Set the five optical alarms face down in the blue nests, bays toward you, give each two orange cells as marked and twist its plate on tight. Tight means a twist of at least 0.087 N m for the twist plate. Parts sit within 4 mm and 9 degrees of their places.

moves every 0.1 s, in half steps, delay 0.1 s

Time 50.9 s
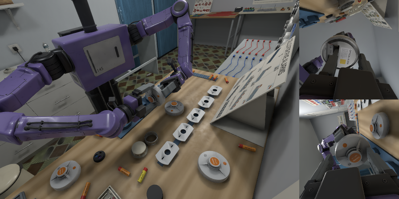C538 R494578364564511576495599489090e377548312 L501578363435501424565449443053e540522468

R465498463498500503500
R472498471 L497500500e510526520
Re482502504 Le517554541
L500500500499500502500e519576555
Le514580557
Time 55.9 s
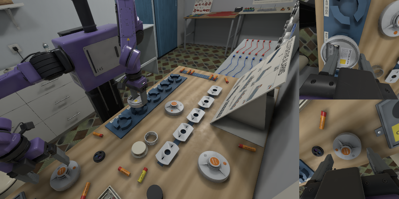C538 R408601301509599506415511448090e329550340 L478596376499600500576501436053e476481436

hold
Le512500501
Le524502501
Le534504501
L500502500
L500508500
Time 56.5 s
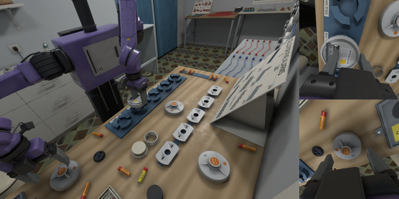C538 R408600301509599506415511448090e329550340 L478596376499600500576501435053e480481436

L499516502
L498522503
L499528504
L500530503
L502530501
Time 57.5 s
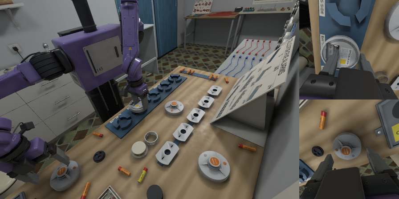C538 R408601301509599506415511448090e329550340 L478605377499600500576501435053e482485430

L502504501
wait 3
L502504501
L502506501
L502508501
L502510501e511504496
hold
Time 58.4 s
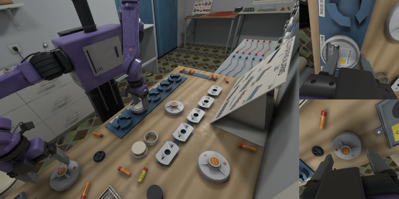C538 R408600301509599506415511448090e329550340 L478605377499600500576501436053e482486430

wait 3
L502508501
L502506501
L500504500
L500500500
L500496500
L500494500
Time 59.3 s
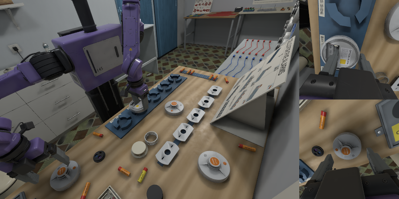C538 R408600301509599506415511448090e329550340 L478605377499600500576501435053e484486430

L500492500
L500492500
L500494500
hold
hold
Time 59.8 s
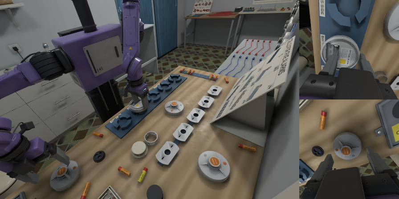C538 R408600301509599506415511448090e329550340 L478604377499600500576500435053e483485431

hold
R502506501
R503512502 L500500500
R502526501 L500502500
R500536500500500500503 L499504502
R500542500 L499506502
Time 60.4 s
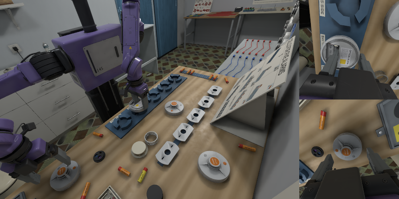C538 R408602301509599506415511448090e329550339 L478604377499600500576500435053e483485431

R500542500500500500493 L500506500
R500536500 L500506500
R499530502
R499522502 L500502500
R499514502
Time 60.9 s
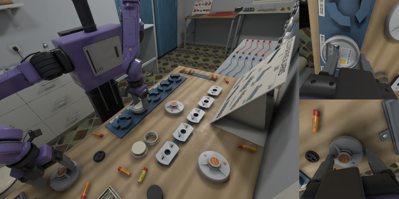C538 R408610301509599507415511448086e329550339 L478605377499600500576501435053e483486430

hold
hold
hold
R502500501498500499474 L500500500500500500514
L500500500500500500511
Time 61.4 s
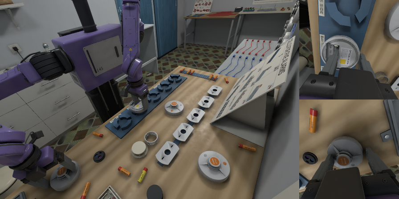C538 R408612301509599506415511448086e329551339 L478605377499600500576501435053e483486430

hold
R500502500500500500500
hold
hold
R500502500
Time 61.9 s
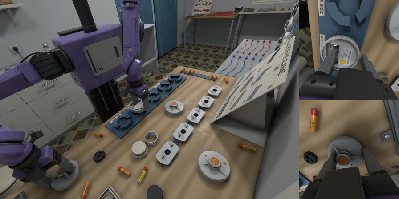C538 R408612302510599507415512448072e329551340 L478605377499600500576501435064e483486430

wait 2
R500500500 L500496500
R500498500 L500492500
R500492500 L500484500
R502488501 L500476503
R503480502500498500500 L503468502496502499500
R505474504 L507464500493506500500
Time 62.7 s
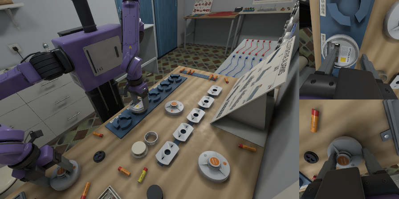C538 R408611302510599506415512448072e329551340 L478603377499600500576501435064e483485432

R508468506500494500500 L513464500486510499500
R513464510500488500500 L518466499480516500500
R521462511500480500500 L524472501473520499500
R527458514500474500500 L530476500468522498500
R533458516501470498500 L532478502464524498500
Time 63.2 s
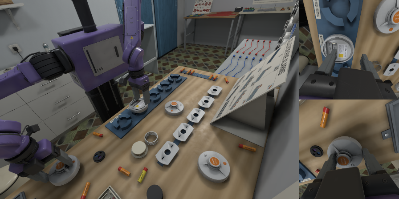C538 R410604303509599507419512442072e330550339 L481596377499599487570491429064e485480440

R536458515501468498500 L533480500464526498500
R538464519505470496500 L532478502461528498500
R542468525508474493500 L532478502461528498500
R546474533511480489500 L530478503461528498500
R550478536514484485500 L530478503462526496500
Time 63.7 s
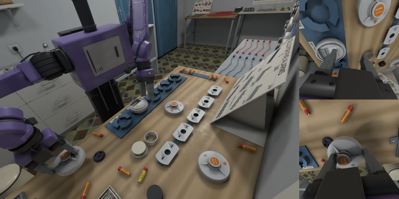C538 R418596307510599512434515427072e334547334 L488591377496592462555470422064e490476451

R555484540519490482500 L530478503464526498500
R559492541523496480500 L530478503464526498500
R561496542527500478500 L530478503463526499500
R563498543525500477500 L530478503461526498500
R562496548525500477500 L530476503461526498500e577534564
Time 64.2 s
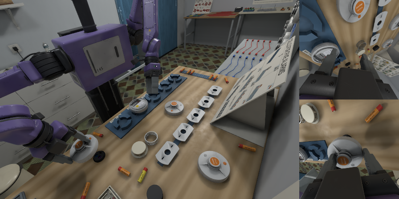C538 R430594316521594527441534427072e338545330 L493586378489579440540448424064e500477462

R562494548525500477500 L531476506462528496500e590550577
R559494548527500478500 L531476506462528496500e602572594
R557494547527500478500 L528478509463528499500e613602612
R552494540524500478500 L524480505467524500500e610628620
R544492534520502480500 L514482501470520500500e604666623
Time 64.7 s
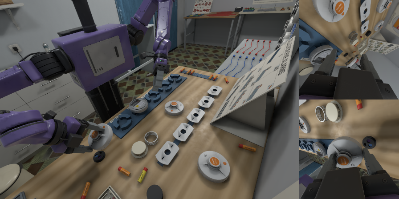C538 R442593326535583543448556435072e341543327 L499580379476561424524428435064e519488479

R538492529518502483500 L514482498474518498500e590716630
R543492533519502482500 L517482501472518496500
R554492539522500481500 L525480504470520497500
R560492544524500478500 L523484503466524499500
R560492544525500477500 L514486495463526499500
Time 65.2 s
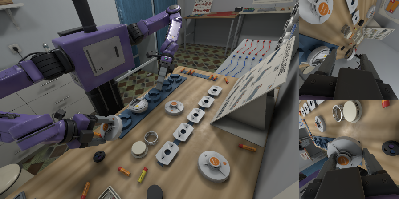C538 R452591333545571554456571445072e344542324 L502577380466546418514416448064e535528504

R557492544527500475500 L503488487461526498500
R555490543527500475500 L494488478461526498500
R557490547527500478500 L491490475461526498500
R560490546527500478500 L490492474461526498500
R560492546527502478500 L491492475460526500500
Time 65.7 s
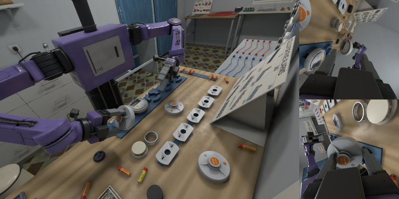C538 R464589342555551566469586459071e351541320 L502574377451525417504405469064e536546506

R560492544525502477500 L491492475461526498500
R558492540525502477500 L491492478466524499500
R558492540527500475500 L492494481471520498500
R555490540527500475500 L494496485477514500500
R554490541527500475500 L497498490484510501500
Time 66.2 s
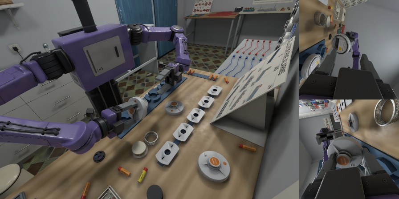C538 R477587352561526574485597479071e364543315 L501573373436504423500400495064e538557497

R553488543525502477500
R553488543527500478500
R554488541527500478500
R554490539525500477500
R549492535523502480500
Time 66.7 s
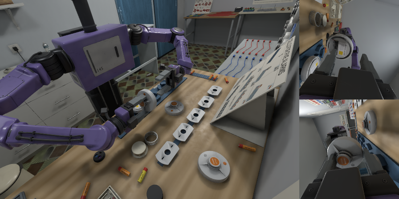C538 R487585360563504577498600495071e373548313 L500573372434501425500400498064e538558496

R541492529519502482500
R530492520515500487500
R520494513510500490500
R512496507506500495500
hold
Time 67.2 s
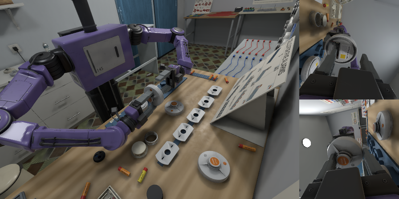C538 R494583365563489577509599507071e382556313 L501573372434502425500400498064e538558496

hold
hold
L496500499
L492502497
L488502493
L486502489498500499500
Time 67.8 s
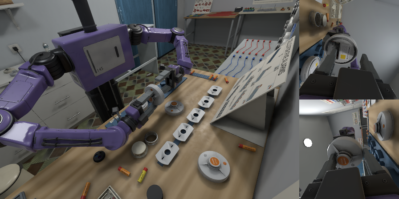C538 R494583365563488576509599508072e383557313 L500573372434502425500400498064e538558495

L484500485
L484498485
L484500485
L485500486
L489502489
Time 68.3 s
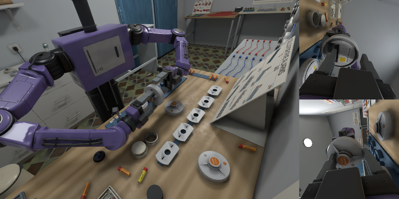C538 R494583365563488576509599508072e383557313 L497573369434501425499400499064e538559493

L492502491
L496502495
hold
hold
hold
L500500500499498502480
